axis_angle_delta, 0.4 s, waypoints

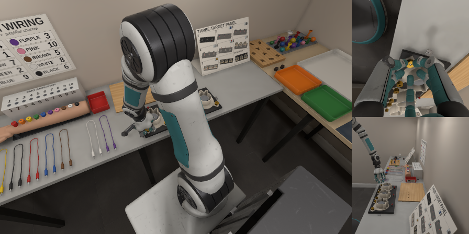R 481 -26 65, 17 -17 -97, 69 -68 24, 30, tips 0 -23 147, 21 -7 146, 14 19 146, -14 19 147, -22 -7 146. Base. Head -37 54. Camera 1 143 816, 47 -36 -80, -60 -80 0

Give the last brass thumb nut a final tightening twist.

position: 0.4 -0.5 -2.8; rotation: -0.08 -0.04 1.00 5.0; gripper: 3.0; thumb: 0.0 0.1 0.0; index: 0.0 0.0 0.0; middle: 0.0 0.0 0.0; ring: 0.0 0.0 0.0; little: 0.0 0.0 0.0
base: 0.0 0.0 0.0
head: 0.2 -0.1
